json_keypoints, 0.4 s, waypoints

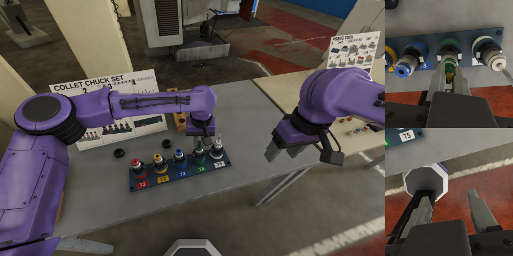R 355 -248 1104, 1 0 -100, 19 -98 0, 59. L 470 -27 996, 1 1 -100, -1 -100 -1, 14. Base. Head 0 49. Camera 127 0 1473, 66 0 -75, 0 -100 0
{"right": {"points": [354.3, -247.7, 1223.8, 347.6, -208.9, 1103.8, 362.8, -286.6, 1103.9]}, "left": {"points": [469.4, -27.6, 1115.9, 470.1, -44.0, 995.8, 470.5, -9.8, 996.0]}, "base": [0.0, 0.0, 0.000], "head": [-0.001, 0.849]}

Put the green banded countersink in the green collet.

{"right": {"points": [355.1, -247.5, 1223.6, 348.2, -208.7, 1103.5, 363.5, -286.4, 1103.6]}, "left": {"points": [471.8, -27.0, 1112.3, 471.5, -36.0, 992.2, 472.0, -16.0, 992.4]}}
